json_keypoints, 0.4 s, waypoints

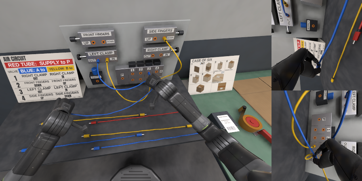R 557 -121 128, 57 -42 -70, 63 77 5, 1, tips 13 35 124, 16 58 126, 6 45 63, -10 42 56, -22 42 51. L 365 369 128, 14 69 -71, -99 14 -5, 3, tips 13 -34 125, 17 -58 126, 7 -45 63, -10 -41 56, -22 -42 51. Base. Head 0 48. Camera 70 1 620, 67 0 -74, 0 -100 0
{"right": {"points": [488.3, -70.2, 212.9, 550.4, -128.8, 127.9, 563.8, -112.4, 129.0], "thumb": [12.6, 35.1, 124.5], "index": [15.7, 58.2, 125.7], "middle": [6.3, 44.6, 62.9], "ring": [-10.3, 42.0, 56.1], "little": [-21.7, 41.5, 51.1]}, "left": {"points": [349.0, 285.3, 212.7, 354.1, 370.1, 127.2, 376.4, 367.0, 128.4], "thumb": [13.2, -33.8, 124.8], "index": [17.2, -57.9, 126.5], "middle": [6.5, -44.9, 62.9], "ring": [-9.7, -41.4, 56.5], "little": [-22.0, -41.8, 51.1]}, "base": [0.0, 0.0, 0.000], "head": [0.000, 0.838]}

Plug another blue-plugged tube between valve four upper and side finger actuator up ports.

{"right": {"points": [467.8, -72.8, 240.7, 543.2, -111.6, 155.2, 551.1, -93.2, 156.1], "thumb": [17.8, 64.2, 112.5], "index": [21.3, 30.3, 113.1], "ring": [-10.5, 42.6, 55.9], "little": [-21.1, 40.7, 51.8]}, "left": {"points": [356.8, 264.8, 251.2, 387.2, 343.1, 164.8, 405.4, 335.0, 166.3], "thumb": [17.2, -48.8, 119.8], "index": [18.8, -42.6, 121.1], "middle": [6.5, -45.0, 63.0], "ring": [-10.7, -43.2, 55.6], "little": [-21.7, -41.8, 50.9]}, "base": [0.3, -0.8, 0.000]}
